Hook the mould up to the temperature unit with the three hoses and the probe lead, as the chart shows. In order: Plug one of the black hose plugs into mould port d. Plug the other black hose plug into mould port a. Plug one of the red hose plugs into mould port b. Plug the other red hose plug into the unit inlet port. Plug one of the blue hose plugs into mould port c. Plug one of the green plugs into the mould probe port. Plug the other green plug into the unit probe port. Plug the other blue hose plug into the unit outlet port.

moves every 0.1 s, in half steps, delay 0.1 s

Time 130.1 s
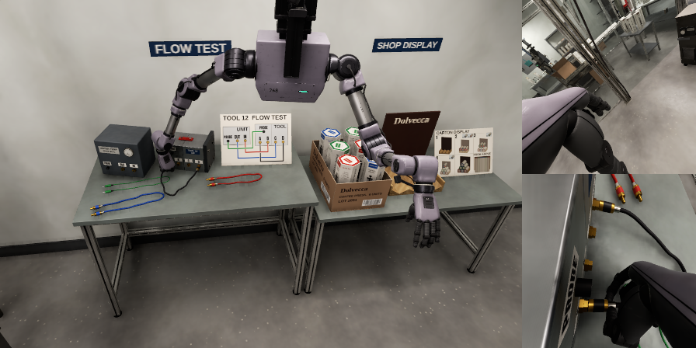C536 R371790661455579541564561452000t512538606i522556611m505545562r488543556l472540551e418668653 L634711466500600500503500600096t515512623i526395624m505394625r484394622l460398603e622689567

hold
hold
R498496520
R497498503
R496500501
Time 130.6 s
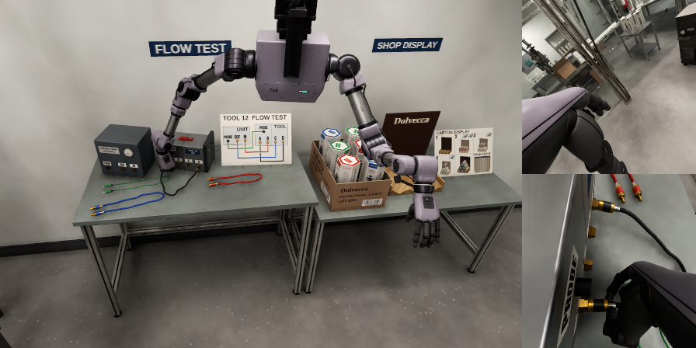C536 R371790661455579542564561453000t513538606i522556611m505545562r488543556l472540551e418668653 L634712466500600500503500600096t515512623i526395624m505394625r484394622l460398603e622689567

R496498501
R497498503
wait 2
R497500497
R499500493
R498500491
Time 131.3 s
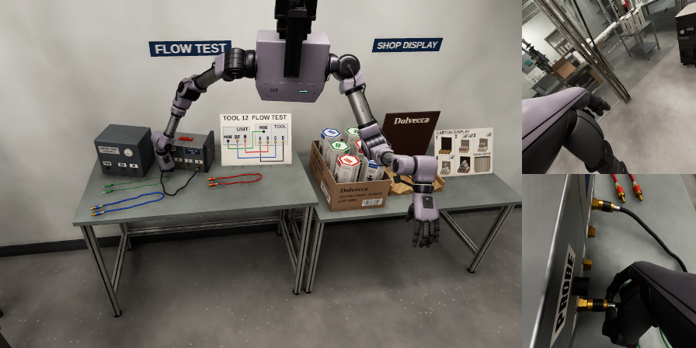C536 R371790661455579543564561454000t514537606i522555611m505545562r488543556l472540551e418669652 L634712467500600500503500600096t515512623i526395624m505394625r484394622l460398603e622689567

hold
hold
R499500496t504512495i499484489m500500501r500500501
R500500497t503504498i500495494m500499505r500498504l500499503
R502500499t502494501i501507498m500498508r500498508l500499504
R502496496t502490502i501511499m500500507r500500507l501497506
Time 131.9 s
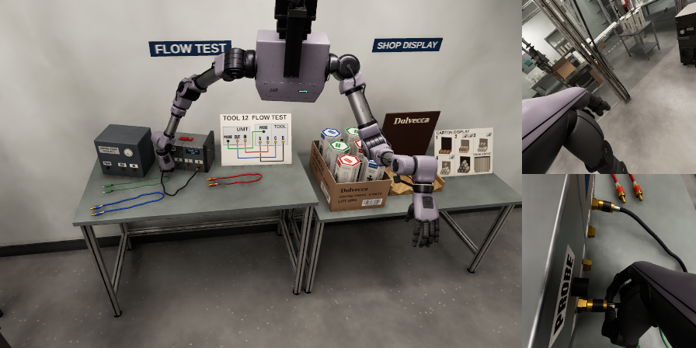C536 R371790661455579543564562454000t514536607i522555610m505544565r488542558l472539552e418669653 L634712467500600500503500600096t515512623i526395624m505394625r484394622l460398603e622689567

R511480488t501490502i501512500m500500506r500499507l500498506
R522466479502496499500t501492501i501507500m500500505r500499505
R541466469508480491500t500498500i500502500r500498502
R560476456516464484500i500499500
R575482449520452483500
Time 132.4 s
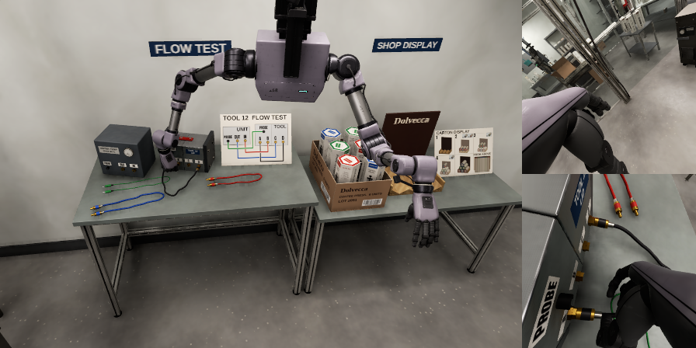C536 R378784655454579541571560463014t516526608i523567609m505543574r489540567l473537559e415660657 L634712467500600500503500600096t515512623i526395624m505394625r484394622l460398603e622689567

R580484450520446483500
R584482454519446485500
R588482456515444487500
R590486468511442491500
R592492476508440491500
